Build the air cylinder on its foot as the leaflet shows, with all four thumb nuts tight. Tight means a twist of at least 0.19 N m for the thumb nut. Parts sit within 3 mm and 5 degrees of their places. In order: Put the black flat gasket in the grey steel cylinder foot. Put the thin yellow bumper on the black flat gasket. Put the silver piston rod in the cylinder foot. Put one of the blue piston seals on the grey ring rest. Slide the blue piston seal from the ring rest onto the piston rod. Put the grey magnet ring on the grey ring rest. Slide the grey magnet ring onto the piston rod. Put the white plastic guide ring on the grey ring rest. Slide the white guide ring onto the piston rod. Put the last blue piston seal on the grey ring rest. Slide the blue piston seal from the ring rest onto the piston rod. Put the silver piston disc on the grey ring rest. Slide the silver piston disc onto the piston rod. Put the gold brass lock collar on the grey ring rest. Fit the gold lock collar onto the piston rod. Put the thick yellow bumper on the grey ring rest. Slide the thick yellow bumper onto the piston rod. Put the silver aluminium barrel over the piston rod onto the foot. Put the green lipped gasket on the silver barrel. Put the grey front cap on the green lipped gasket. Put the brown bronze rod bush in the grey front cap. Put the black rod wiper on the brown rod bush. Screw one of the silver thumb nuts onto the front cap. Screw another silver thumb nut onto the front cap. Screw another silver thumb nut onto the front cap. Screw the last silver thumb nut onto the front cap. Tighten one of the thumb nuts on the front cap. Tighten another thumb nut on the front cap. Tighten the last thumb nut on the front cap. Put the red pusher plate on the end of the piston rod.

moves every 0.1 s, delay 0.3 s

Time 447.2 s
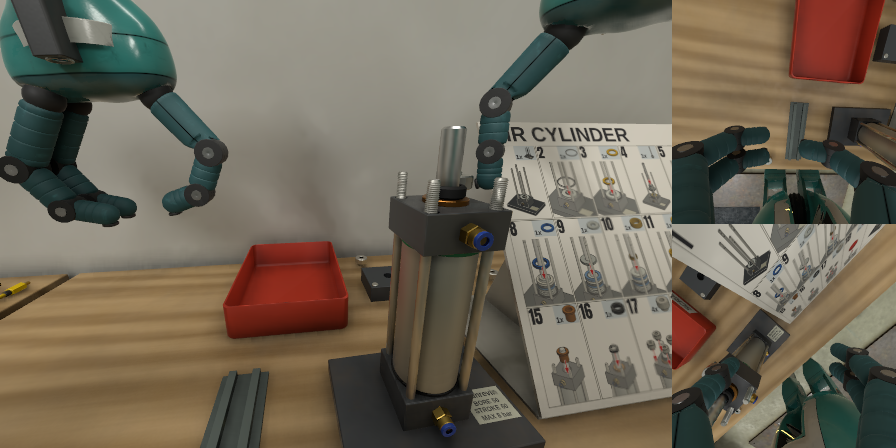C517 R538505295500600500581500442099t500442646i512558647m488558647e602429264 L458514297507600504598492517027t500522629i512479631m488479630e390456256 E491517

R489500482
R503500490
R509500500
R509500507
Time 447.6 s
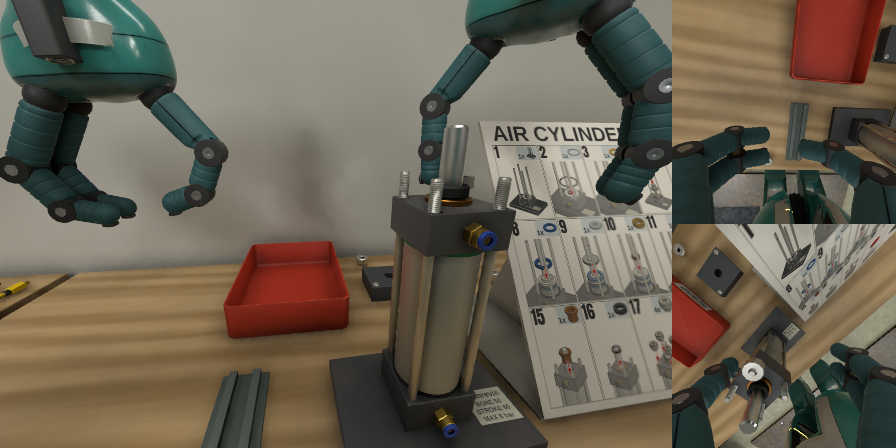C517 R527504295500600500582500442099t500441646i512558647m488558647e594425268 L458514297507600504598492517027t500522629i512479631m488479630e390456256 E491517

R510500508t500503500
R512500505
R513500501t500504500
R513501498
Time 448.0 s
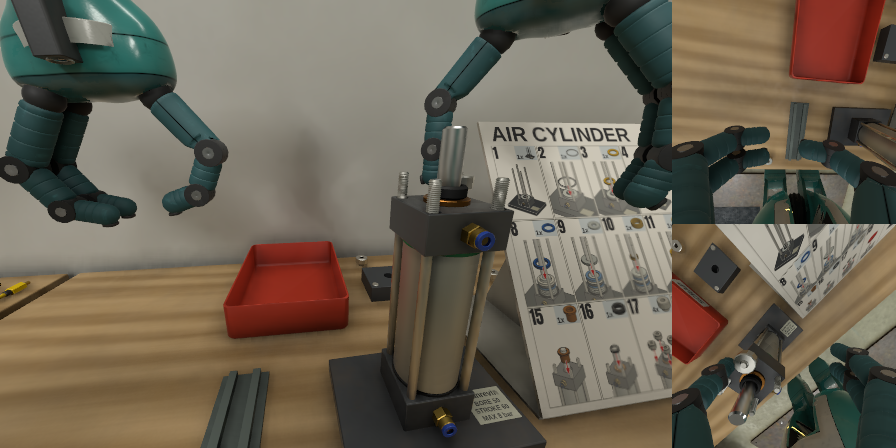C517 R530504295500600500582500442102t500438646i512558647m488558647e597427267 L458514297507600504598492517027t500522629i512479631m488479630e390456256 E491517

R511502493t500505500
R509502489
R505501486t500506501
R501500485
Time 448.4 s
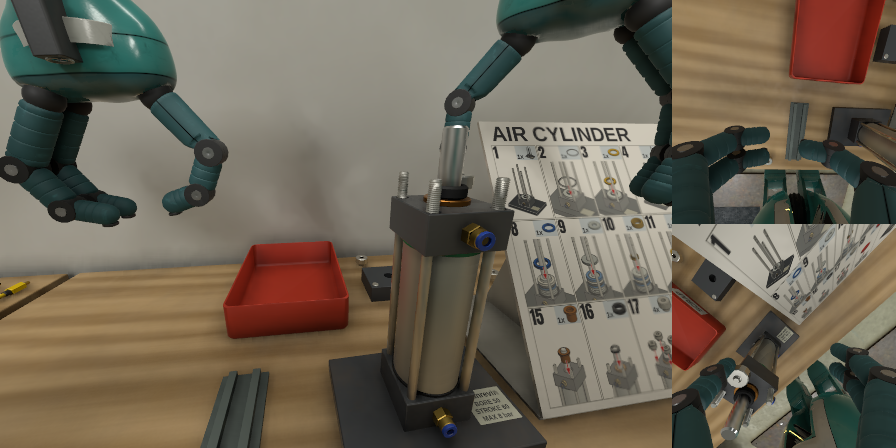C517 R535504296500600500581501442102t500438645i512558647m488558647e601428264 L458514297507600504598492517027t500522629i512479631m488479630e390456256 E491517

R495500485
R491500486
R498500491t500497500
R506500495
